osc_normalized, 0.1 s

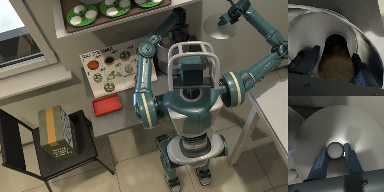R 465 -326 337, 47 19 -86, 37 -93 0, 31. L 524 -91 217, 0 0 -100, -58 -81 0, 60. Base. Camera -614 245 1491, 53 -3 -84, -22 -97 -11

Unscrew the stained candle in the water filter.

[0.000, 0.000, 0.000, 0.000, 0.000, 0.000, 1.00, 0.001, 0.000, 0.002, 0.000, 0.000, 0.000, 0.63, 0.000, 0.000, 0.000]
